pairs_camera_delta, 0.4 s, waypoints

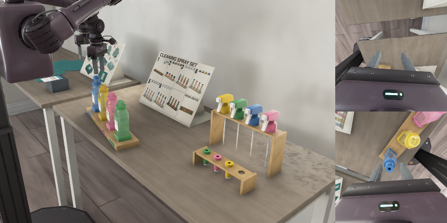R -329 -201 1572, 0 92 40, -31 38 -87, 50. L -450 -308 1827, 0 92 39, 88 -18 43, 58. Base. Camera 679, 0 -92 -40

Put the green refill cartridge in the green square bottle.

R: position x=+74 y=+27 z=-42 rotation rx=-0.1 ry=-0.5 rz=-0.1 | L: position x=+1 y=+0 z=-1 rotation rx=+0.1 ry=-0.1 rz=+0.0 | base forward=+0 left=+0 turn_left=+0.0
